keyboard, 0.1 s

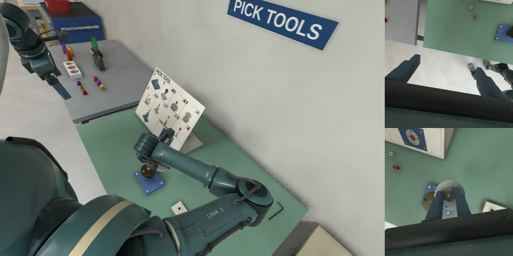R -47 599 442, 16 89 42, 93 0 -36, 23. L -396 367 559, 9 95 28, 57 19 -80, 110. Base. Camera 747, 8 68 73, 99 -11 0

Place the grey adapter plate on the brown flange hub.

R> a19 f6 s9 e1 x22
